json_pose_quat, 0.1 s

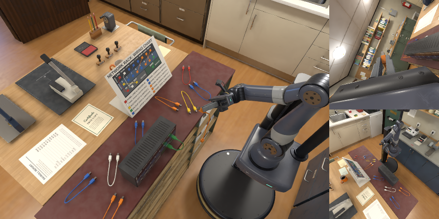R 200 -341 1204, 90 -42 9, -20 -60 -77, 13. Base. Camera 767 -166 2005, -48 -32 -82, -56 83 0
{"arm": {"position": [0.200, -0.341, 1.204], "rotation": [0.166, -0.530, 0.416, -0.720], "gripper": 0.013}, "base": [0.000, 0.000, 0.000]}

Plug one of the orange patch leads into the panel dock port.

{"arm": {"position": [0.200, -0.341, 1.205], "gripper": 0.000}}
